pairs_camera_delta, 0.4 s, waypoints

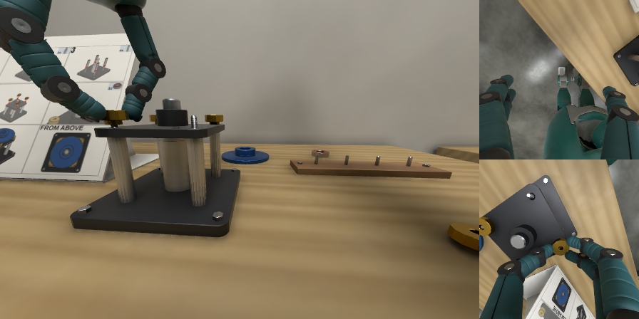R -122 -53 153, 0 97 26, -52 22 -83, 17, tips 0 -17 146, 12 19 146, -12 15 146. L -264 -73 -32, 0 97 26, 76 -17 62, 126, tips 0 75 145, 12 -74 147, -12 -74 147. Base. Camera 100, 0 -97 -26

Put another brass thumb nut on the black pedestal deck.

R: position x=-1 y=-8 z=-4 rotation rx=+0.0 ry=-42.0 rz=-11.1 grip=+8 thumb thumb_x=+0 thumb_y=-4 thumb_z=+0 index index_x=+0 index_y=+4 index_z=+0 middle middle_x=+0 middle_y=+5 middle_z=+0 | L: position x=+0 y=+0 z=+1 | base forward=+0 left=+0 turn_left=+0.0
